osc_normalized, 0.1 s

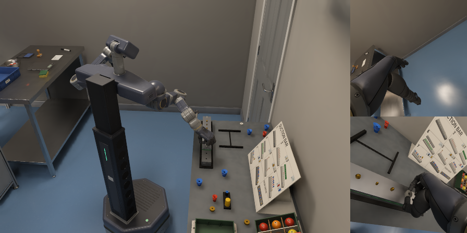R 195 -491 919, -1 0 -100, 32 -95 -1, 8, tips 17 31 107, 18 62 108, 6 45 62, -10 43 55, -22 42 50. L 426 451 1072, 0 -1 -100, -82 -57 0, 96, tips 15 12 123, 21 -106 124, 4 -106 125, -13 -107 122, -28 -104 102. Base. Camera -975 -1102 2023, 67 48 -56, 57 -82 -2

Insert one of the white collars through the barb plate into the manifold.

[-0.001, -0.001, -0.022, 0.000, 0.000, 0.000, 1.00, 0.000, 0.000, 0.000, 0.000, 0.000, 0.000, 0.000, 0.000, 0.000, 0.000, 0.000, 0.000, 0.000, 0.000, 0.000, 0.000, 0.000, 0.000, 0.000, 0.000, 0.000, -1.00, 0.000, 0.000, 0.000, 0.000, 0.000, 0.000, 0.000, 0.000, 0.000, 0.000, 0.000, 0.000, 0.000, 0.000, 0.000, 0.000, 0.000, 0.000]
